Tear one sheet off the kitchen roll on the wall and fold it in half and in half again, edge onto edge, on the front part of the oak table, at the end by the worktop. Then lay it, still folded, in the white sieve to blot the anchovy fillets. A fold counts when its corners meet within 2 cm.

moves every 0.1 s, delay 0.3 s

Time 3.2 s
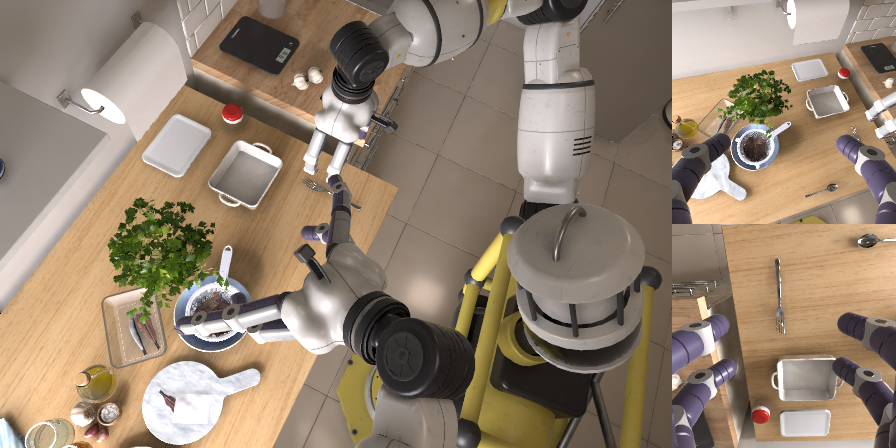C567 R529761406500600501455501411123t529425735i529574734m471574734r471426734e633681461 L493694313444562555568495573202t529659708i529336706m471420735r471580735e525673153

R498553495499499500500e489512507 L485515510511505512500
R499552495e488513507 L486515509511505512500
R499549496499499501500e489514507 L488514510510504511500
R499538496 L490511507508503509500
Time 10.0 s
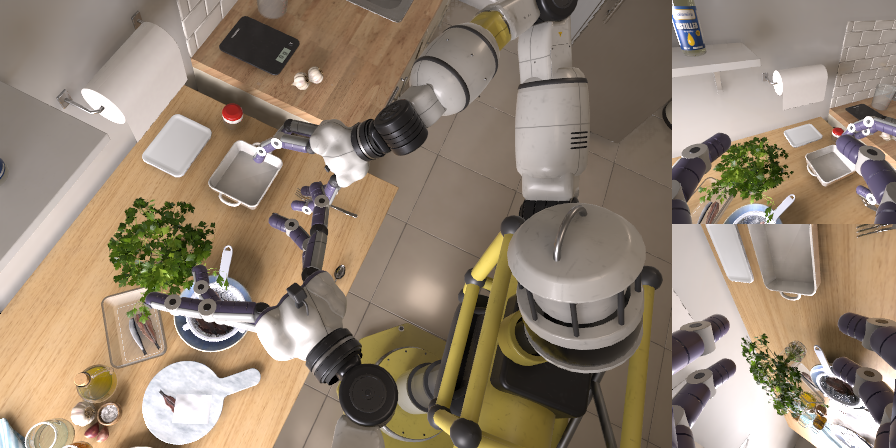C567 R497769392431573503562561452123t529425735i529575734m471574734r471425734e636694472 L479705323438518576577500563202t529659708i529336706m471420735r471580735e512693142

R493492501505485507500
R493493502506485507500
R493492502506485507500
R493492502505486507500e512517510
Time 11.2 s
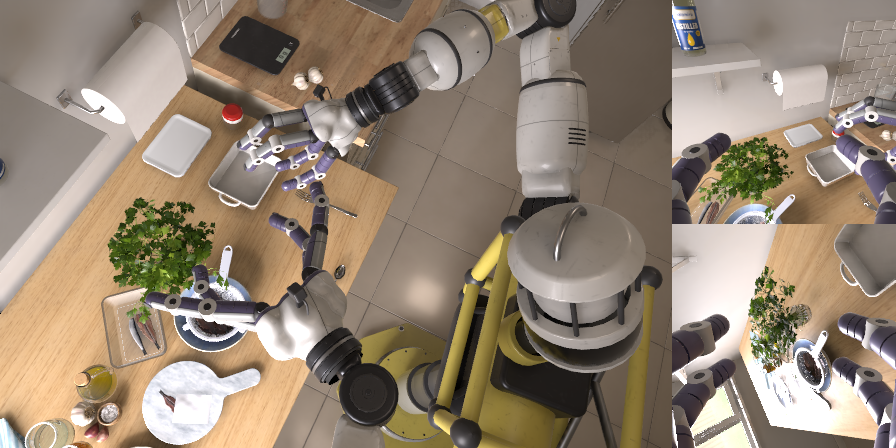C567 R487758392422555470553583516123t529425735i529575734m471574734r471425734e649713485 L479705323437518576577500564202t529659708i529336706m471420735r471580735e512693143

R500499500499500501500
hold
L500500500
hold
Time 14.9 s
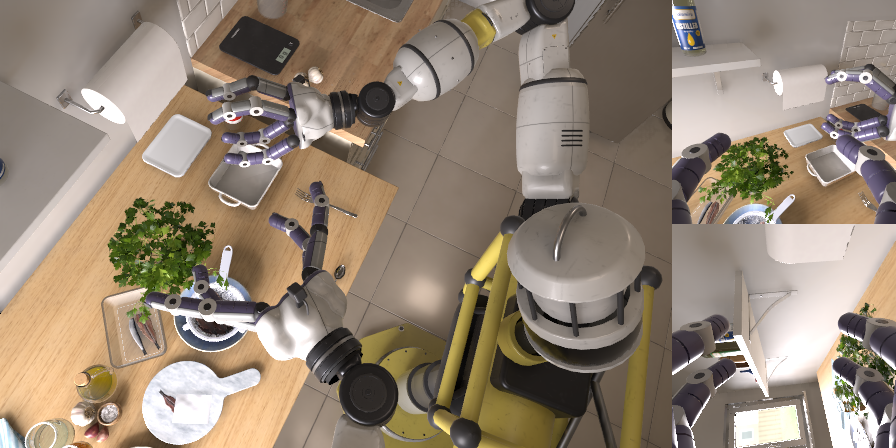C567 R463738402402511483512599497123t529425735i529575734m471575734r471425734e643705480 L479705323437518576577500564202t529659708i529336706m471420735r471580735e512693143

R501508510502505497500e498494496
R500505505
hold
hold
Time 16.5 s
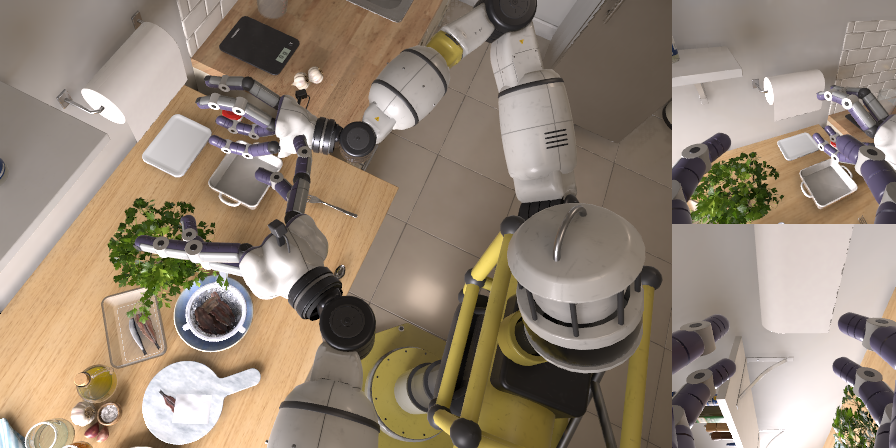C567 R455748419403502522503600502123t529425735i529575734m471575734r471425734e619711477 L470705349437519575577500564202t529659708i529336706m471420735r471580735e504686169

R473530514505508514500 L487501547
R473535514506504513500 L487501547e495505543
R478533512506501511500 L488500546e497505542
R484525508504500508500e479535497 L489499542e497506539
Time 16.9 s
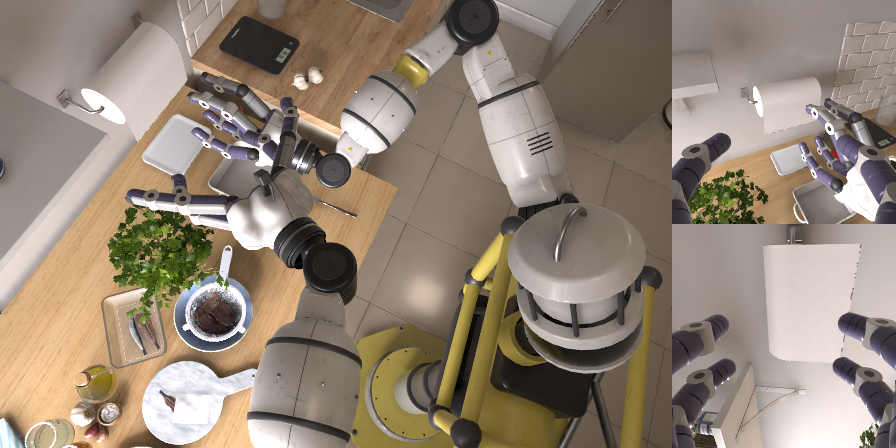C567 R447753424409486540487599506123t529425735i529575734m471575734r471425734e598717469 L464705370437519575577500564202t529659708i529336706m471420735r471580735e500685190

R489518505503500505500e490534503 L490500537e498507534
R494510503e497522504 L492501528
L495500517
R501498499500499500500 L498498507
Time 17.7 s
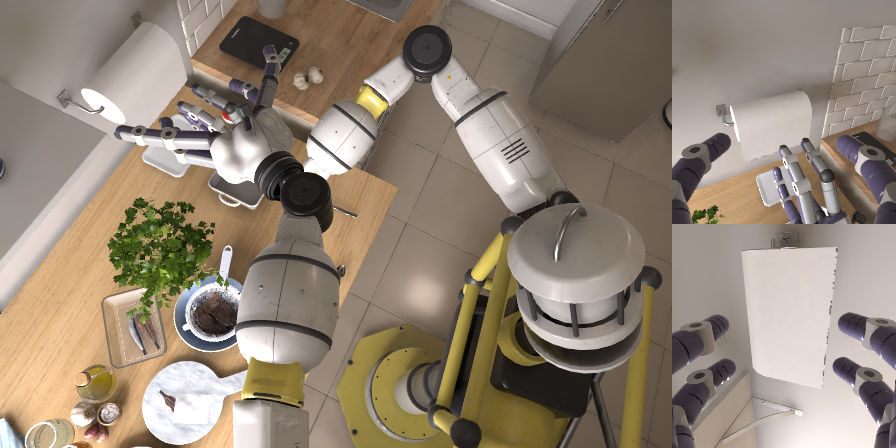C567 R436767429415466541470594515123t529425735i529575734m471575734r471425734e583739466 L455706398437518575577500564202t529659708i529336706m471420735r471580735e499687217

R493501504
R486502508
R480502511
R478501512e493502495
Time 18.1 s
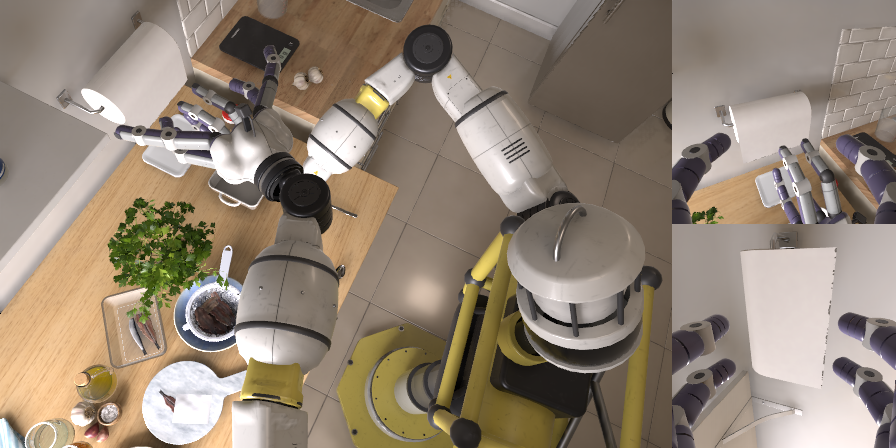C567 R436767430415466541470594515123t529425735i529575734m471575734r471425734e583739466 L455706398437517576577500564202t529659708i529336706m471420735r471580735e498688217

R477499513e492501494
R478496512e494499495
R485488508e499492497
R493480504 L500500500
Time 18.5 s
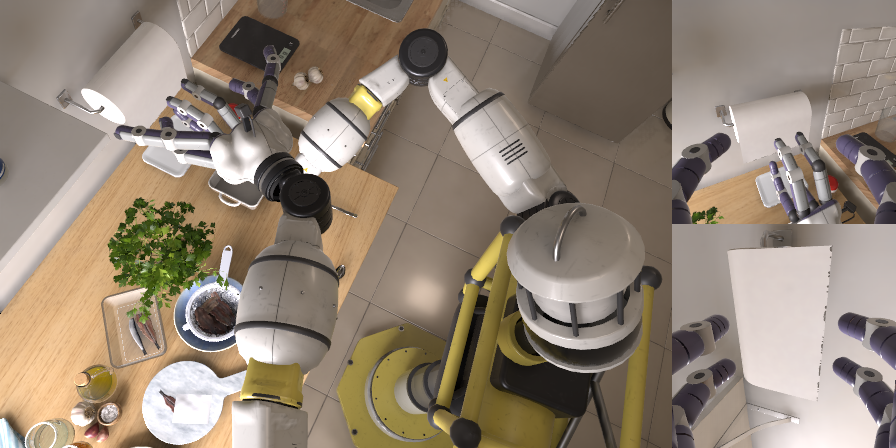C567 R428768434415466541469594515123t529425735i529575734m471575734r471425734e580741464 L455706398437517576577500564202t529659708i529336706m471420735r471580735e499688217

R499477501
R500481500
R500491500
hold
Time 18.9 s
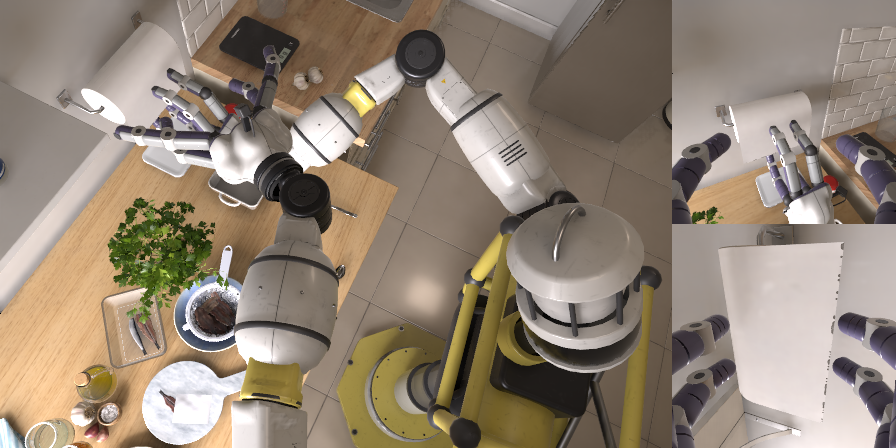C567 R421765437415466541469594515123t529426735i529575734m471575734r471425734e579739463 L455706398437518576577500564202t529659708i529336706m471420735r471580735e499688217

hold
hold
R501501500t500504500i500495500m500495500r500505500
R502503499
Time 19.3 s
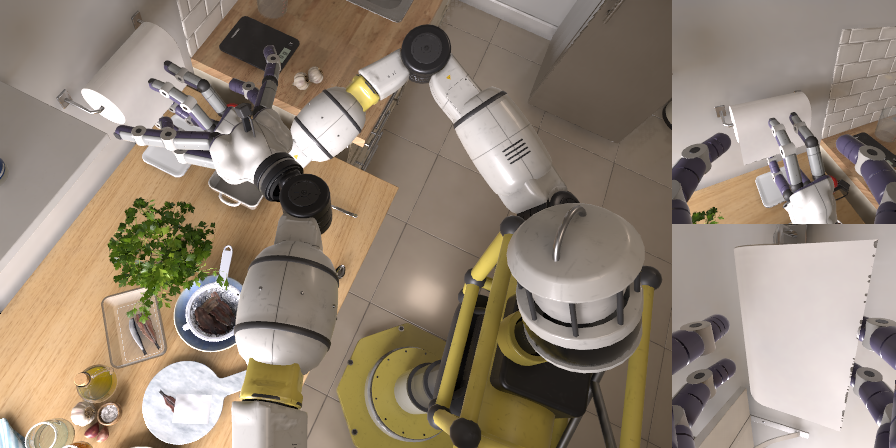C567 R421758437415467541470594515123t529425735i529575734m471575734r471425734e580736463 L455706398437517576577500564202t529659708i529336706m471420735r471580735e498688217

R503503499t500504500i500495500m500495500r500505500
R502503499t500504500i500495500m500495500r500505500
R502502499t500504500i500495500m500495500r500505500
R502503498t500505500i500495500m500495500r500505500
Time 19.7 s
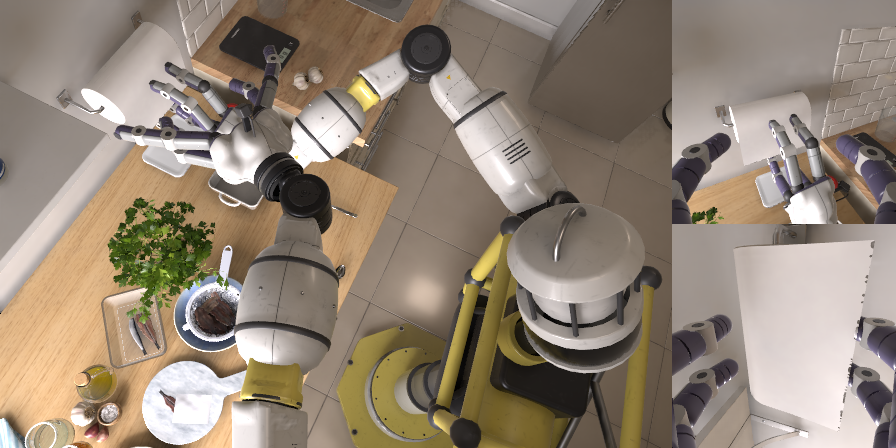C567 R421759437415467541470594515116t529429735i529571734m471571734r471429734e580736463 L455706398437517576577500564202t529659708i529336706m471420735r471580735e498688217

R503503498t500505500i500495500m500495500r500505500
R502503499t500505500i500495500m500495500r500505500
R502502499t500505500i500495500m500495500r500505500
R502503499t500505500i500495500m500495500r500505500
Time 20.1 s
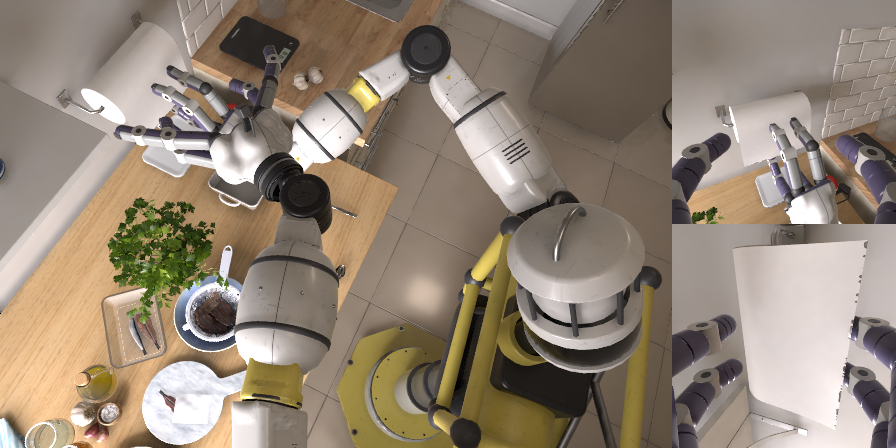C567 R422760436415467541470594515106t529434735i529566734m471566734r471434734e581737464 L455706398437517576577500564202t529659708i529336706m471420735r471580735e498688217

R502503499t500505500i500495500m500495500r500505500
R502503499t500505500i500495500m500495500r500505500
R502503499t500505500i500495500m500495500r500505500
R502503499t500505500i500495500m500495500r500505500e499498499
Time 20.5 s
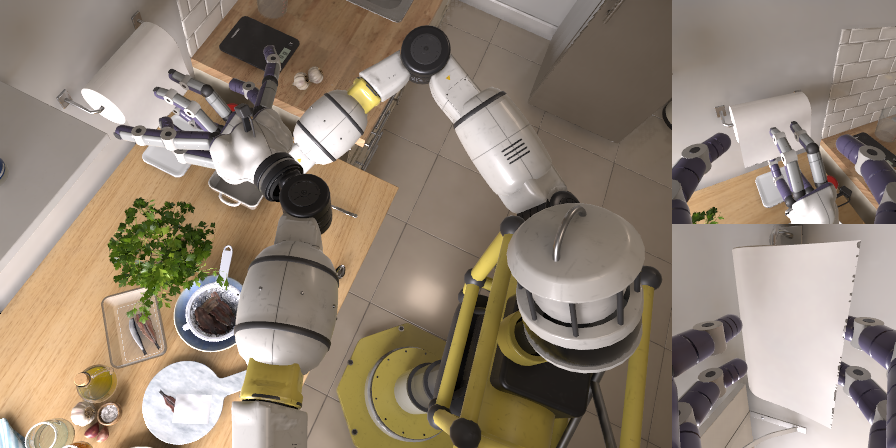C567 R423761436415467541470594515092t529441735i529559734m471559734r471441734e581738464 L455706398437517576577500564202t529659708i529336706m471420735r471580735e498688217

R502503499t500505500i500495500m500495500r500505500
R502502498t500505500i500495500m500495500r500505500
R503503499t500505500i500495500m500495500r500505500
R503502499t500505500i500495500m500495500r500505500
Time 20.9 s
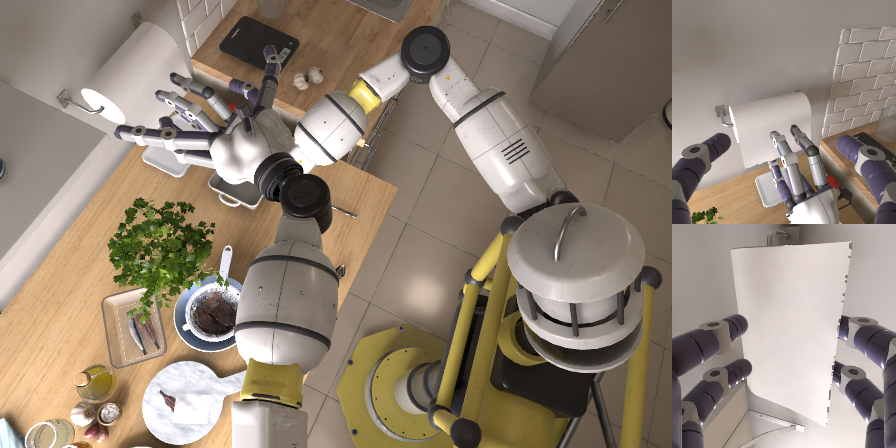C567 R424762435415466541470594515080t529448735i529553734m471553734r471447734e581738464 L455706398437517576577500564202t529659708i529336706m471420735r471580735e498688217

R502502499t500506500i500495500m500495500r500505500
R502503498t500506500i500495500m500495500r500505500
R502503499t500506500i500495500m500495500r500505500
R502503499t500506500i500495500m500495500r500505500
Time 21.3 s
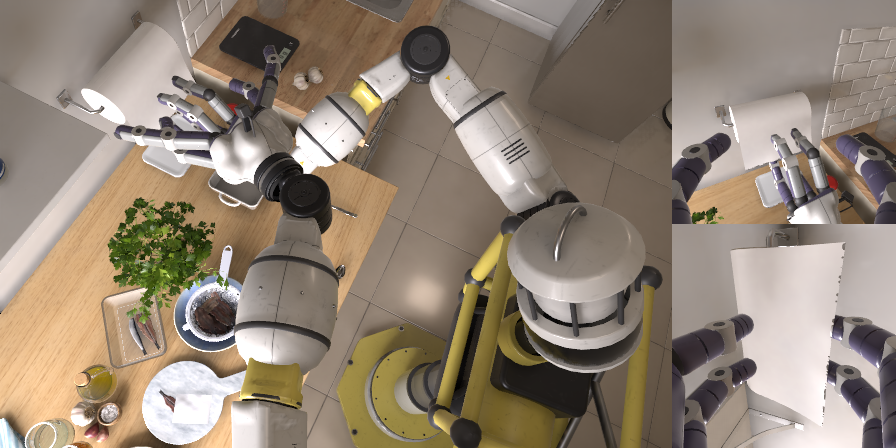C567 R425763435415466541470594515067t529454735i529547735m471547735r471453735e581738464 L455706398437517576577500564202t529659708i529336706m471420735r471580735e498688217

R502502499t500506500i500495500m500495500r500505500
R502503499t500505500i500495500m500495500r500505500
R502503499t500505500i500495500m500495500r500505500
R502502499t500505500i500495500m500495500r500505500
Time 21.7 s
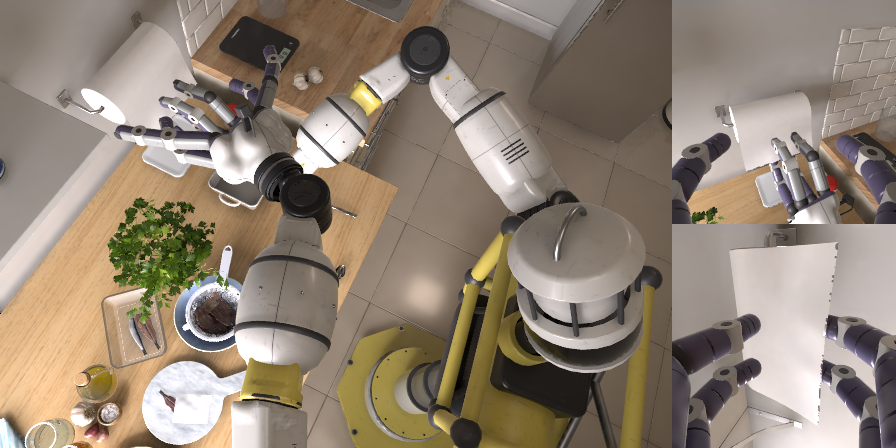C567 R426765434415467541470594515052t529463735i529541734m471541734r471459734e581738464 L455706398437517576577500564202t529659708i529336706m471420735r471580735e498688217

R503502499t500505500i500495500m500495500r500505500
R503502499t500505500i500495500m500495500r500505500
R502503499t500505500i500495500m500495500r500505500
R502502499t500505500i500495500m500495500r500505500
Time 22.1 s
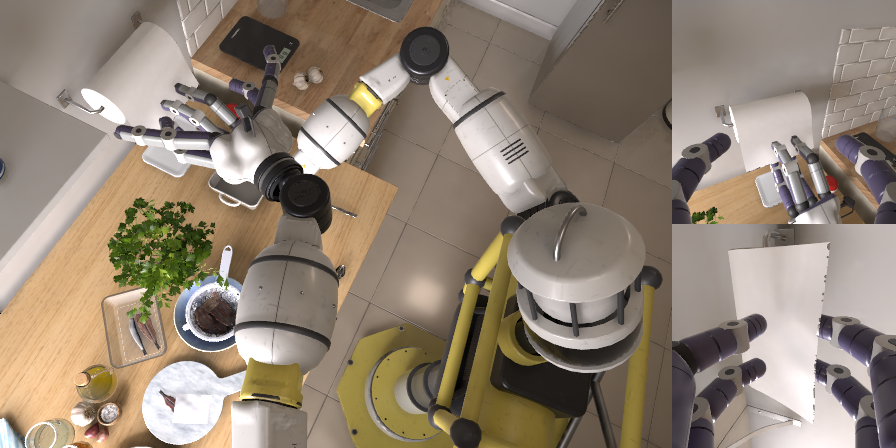C567 R427766434415467541470594515041t529469735i529535734m471535734r471464734e581739465 L455706398437517576577500564202t529659708i529336706m471420735r471580735e498688217

R502502498t500505500i500495500m500495500r500505500
R502502498t500505500i500495500m500495500r500505500
R502503499t500505500i500495500m500495500r500505500
R502503499t500505500i500495500m500495500r500505500
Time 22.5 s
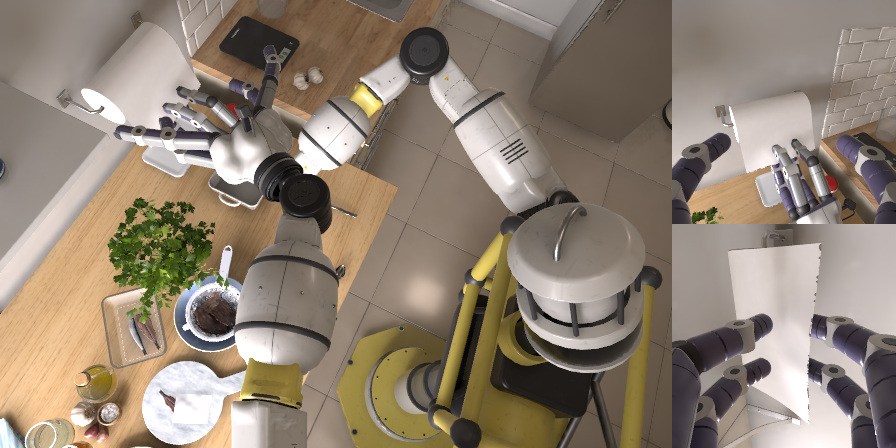C567 R428767434415467541470594515028t529475735i529529734m471529734r471471734e581740465 L455706398437517576577500564202t529659708i529336706m471420735r471580735e498688217

R503503499t500505500i500495500m500495500r500505500
R502503499t500505500i500495500m500495500r500505500
R501503500t500505500i500495500m500495500r500505500
R500503500t500505500i500495500m500495500r500505500e501510503
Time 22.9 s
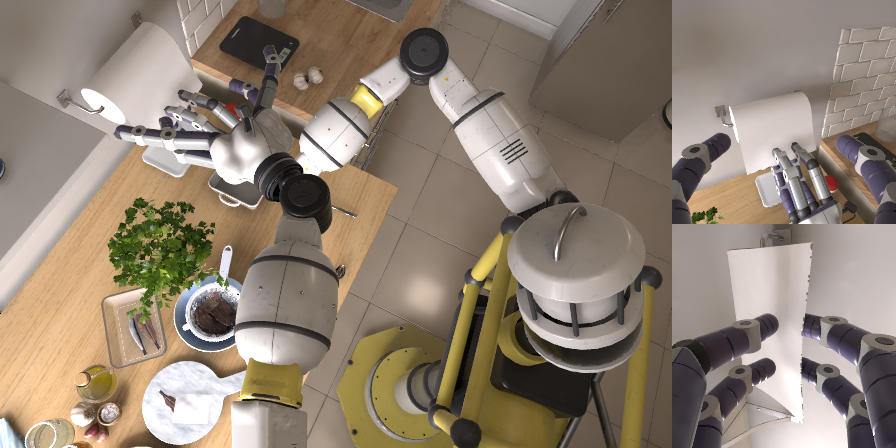C567 R429768433415466541470594515014t529483735i529522734m471522734r471477734e581740465 L455706398437517576577500564202t529659708i529336706m471420735r471580735e498688217

R500503500t500505500i500495500m500495500r500505500e503513505
R499503501t500505500i500495500m500495500r500505500e502513504
R499502501t500505500i500495500m500495500r500505500
R499503501i500494499m500495500r500505500
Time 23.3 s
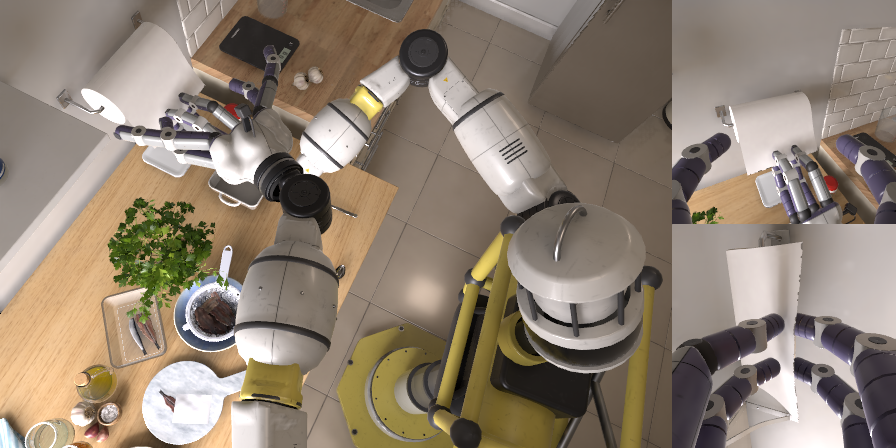C567 R430769433415467541470594515001t529490735i529516735m471516735r471484735e581742466 L455706398437517576577500564202t529659708i529336706m471420735r471580735e498688217

Rt500502499i500497499m500495500r500506500
Rm500493499r500507499
Rt500505498i500496498m500496498r500504498
Rt500510496i500488496m500489495r500511495
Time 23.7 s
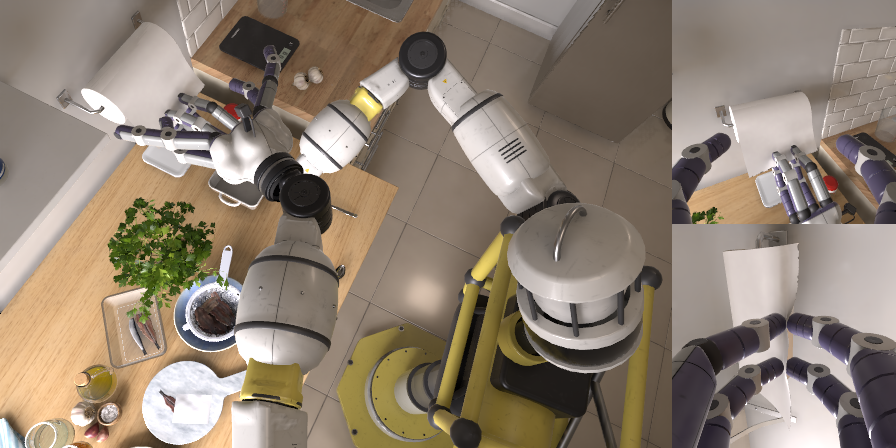C567 R429770433415467541470594515000t529491736i529516736m471513736r471487736e582746467 L455706398437517576577500564202t529659708i529336706m471420735r471580735e498688217

Rt500515493i500481492m500482491r500519491
Rt500518492i500475489m500476489r500524489
hold
hold
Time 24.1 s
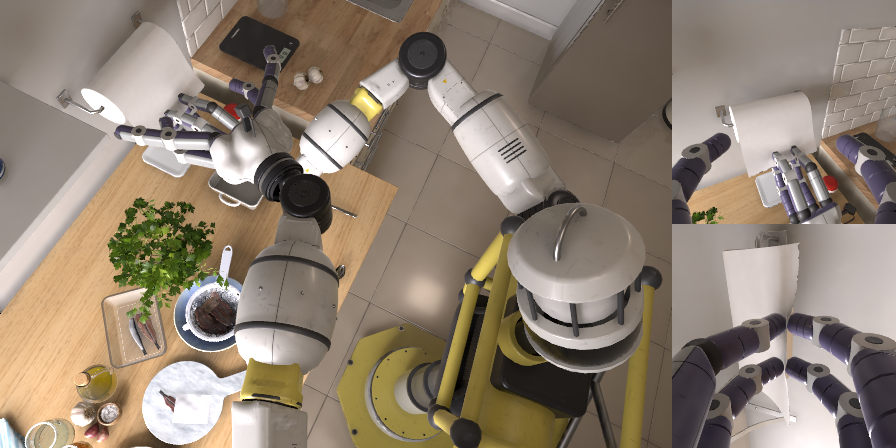C567 R429770433415466541470594515000t530491736i529516736m471513736r471487736e582746467 L455706398437517576577500564202t529659708i529336706m471420735r471580735e498688217

hold
hold
hold
hold
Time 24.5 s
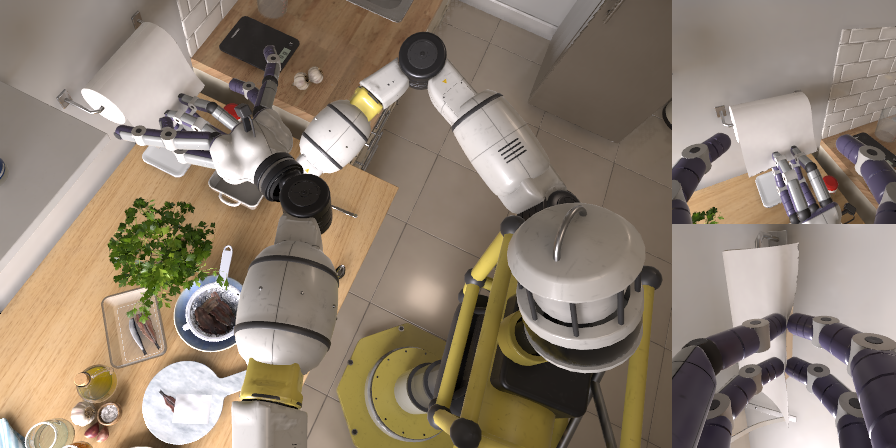C567 R429770433415466541470594515000t530491736i529516736m471512736r471488736e582746467 L455706398437517576577500564202t529659708i529336706m471420735r471580735e498688217

R506499497499500497500 L496502504
R512497493497500494500 L492505510
R517495491495500492500 L488508516
R520494490494500490500 L483510519
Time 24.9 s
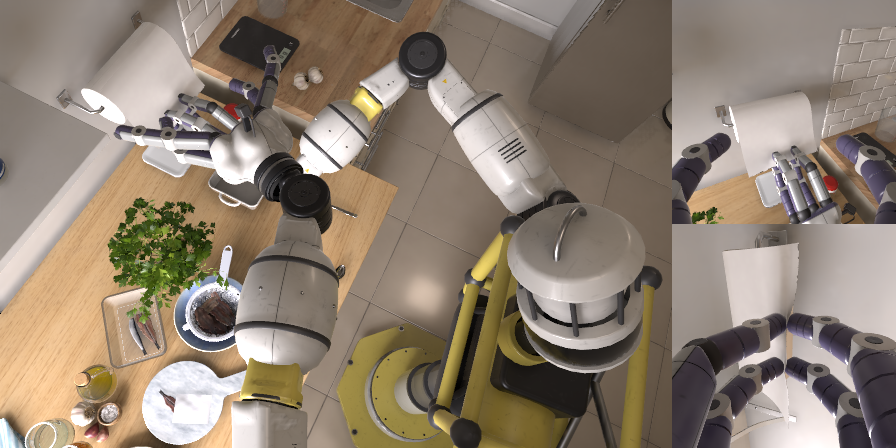C567 R430770433415467541470594515000t530491736i529516736m471512736r471488736e582746467 L455706398437517576577500564202t529659708i529336706m471420735r471580735e498688217

R523493489494500488500e520475507 L479513524e497512522
R525493487493500487500 L477514527e497514526
R525492486493500486500 L477514528e497516527
R526493487493501486500 L475515528e497518528
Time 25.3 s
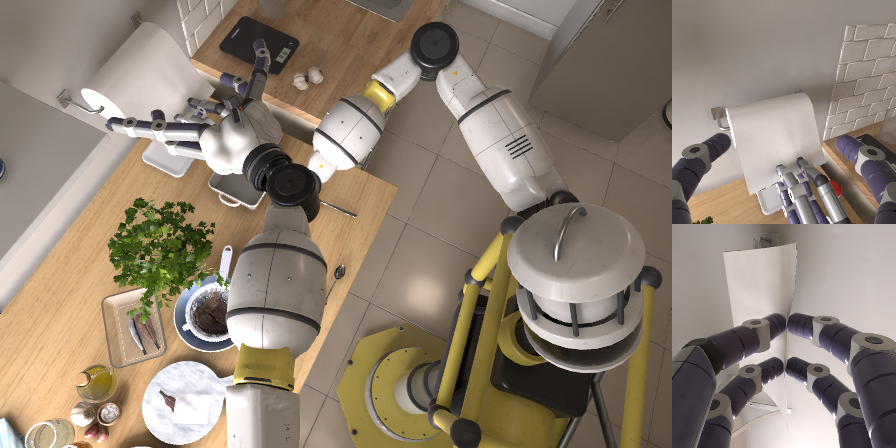C567 R436769430412479542481598509000t530491736i529516736m471512736r471488736e588741470 L449709404437518576577500564202t529659708i529336706m471420735r471580735e497691222

R525493487493501486500 L475516528e498519528
R524493487493500487500 L476516528
R522493489493500488500 L477515527
R519494490494500489500 L477515526
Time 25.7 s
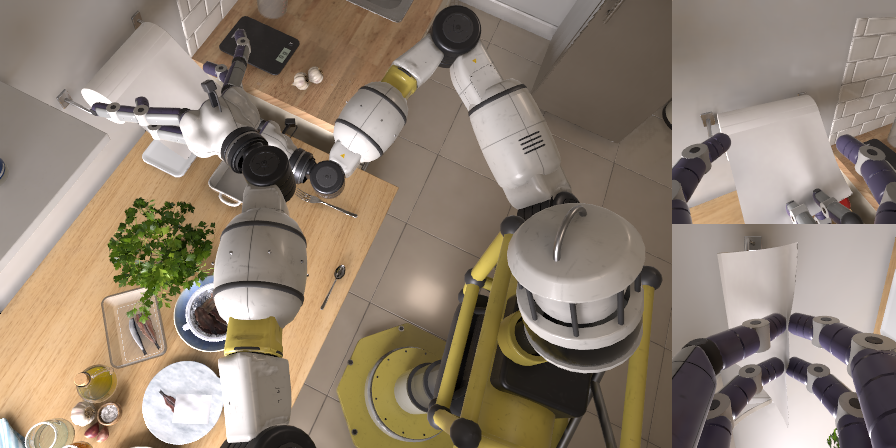C567 R449767424410503543503600499000t530492736i529516736m471513736r471488736e596730473 L437716417438518576577500564202t529659708i529336706m471420735r471580735e496697234

R514496492496500491500 L479514523
R510498495497501494500 L483513518
R505498498498501497500 L488509513e502510515
R501499499 L492506509
